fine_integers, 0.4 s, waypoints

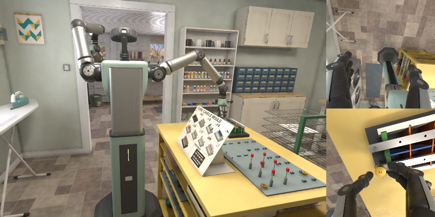R 90 -808 951, -1 -1 -100, -99 16 1, 34, tips 0 -27 145, 23 25 146, 0 25 147, -23 100 131. L 508 226 1361, 0 0 -100, 0 -100 0, 126, tips 0 76 145, 23 -74 147, 0 -74 147, -23 -74 147. Base. Camera -1349 66 1432, 94 -23 -26, -24 -97 3
9042,-80835,95088,20301,-23801,-42,3412,0,-2671,14502,2303,2466,14648,0,2511,14677,-2303,10044,13114,50818,22604,136118,-31399,0,-5,12610,0,7574,14486,2303,-7408,14653,0,-7408,14653,-2303,-7408,14653,0,0,0

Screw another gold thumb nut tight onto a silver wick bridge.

8724,-80937,95003,25539,-18040,-51,3419,0,-2665,14453,2303,2453,14677,0,2500,14683,-2303,10352,12811,50810,22580,136113,-31400,-1,5,12610,0,7574,14486,2303,-7408,14653,0,-7408,14653,-2303,-7408,14653,-13,-12,1
